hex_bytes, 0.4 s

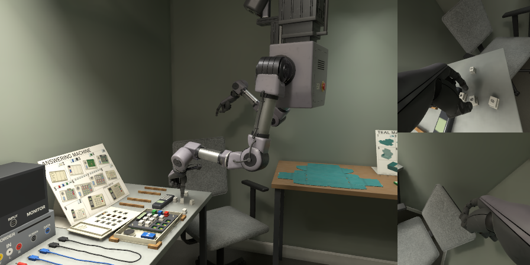R 179 174 2008, 0 100 0, -83 0 56, 0, tips 33 78 94, 26 110 121, 5 40 64, -11 37 59, -27 36 54. L -88 491 1389, 1 100 1, 26 1 -96, 15, tips 15 -26 124, 22 -67 126, 5 -43 74, -11 -40 66, -27 -37 59. Base. Camera 543, 0 14 99, 100 1 0

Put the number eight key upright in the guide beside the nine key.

800800800800800800FFF8008008008008008008008008008008008008008008008087F680C800800800D8F800800800800800800800800800800800800800800800800800800
